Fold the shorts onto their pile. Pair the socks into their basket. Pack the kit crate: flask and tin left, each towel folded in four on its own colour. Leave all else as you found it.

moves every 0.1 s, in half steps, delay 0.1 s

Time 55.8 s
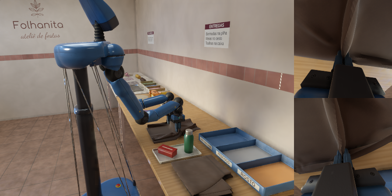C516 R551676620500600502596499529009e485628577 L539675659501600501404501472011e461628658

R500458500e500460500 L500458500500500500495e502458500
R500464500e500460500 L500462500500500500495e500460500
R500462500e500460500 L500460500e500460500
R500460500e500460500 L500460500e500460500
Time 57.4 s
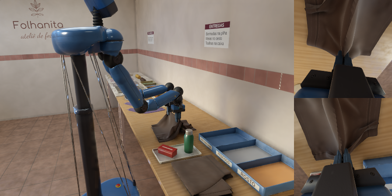C516 R551656620500600502596499529009e485609577 L539656659501600501404501472009e461609658

R498448500e500458502 L498448500e502458500
R498450500e500458502 L498448500e502458500
R498456500498500500500e500460502 L498456500e500458500
R500460500e500460500 L500460500e500460500
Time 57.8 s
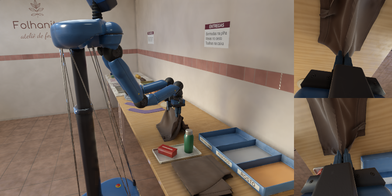C516 R551646620501600501596499529009e485600577 L539645659501600501404501472009e461600658

R500460500e500460500 L500460500e500460500
R500460500e500460498 L500460500e500460500
R500468498e498462498 L500468500e498460500
R500482498e498472498 L498482500e498472500
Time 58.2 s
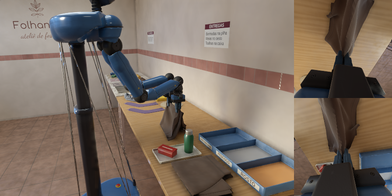C516 R551637620501600501596499529009e485591577 L539637659501600501404501472009e461591658

hold
hold
hold
R500498500
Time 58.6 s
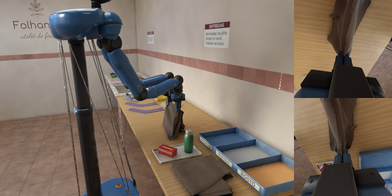C516 R551636620501600501596499529009e485588577 L539635659501600501404501472009e460587658

L500498500
hold
hold
R498490500500500498500 L500490500500500498500
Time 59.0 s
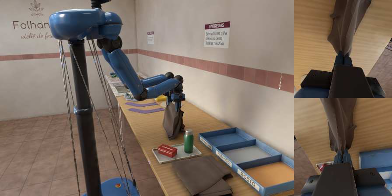C516 R551636620501600501596499529009e485588577 L539636659501600501404501472009e461587658

R498482500502500496500 L500484500
R496476500502500496500 L496478500500500496500
R494474498500500494500 L494470500502500494500
R494470500501500492500 L494466498502500494500
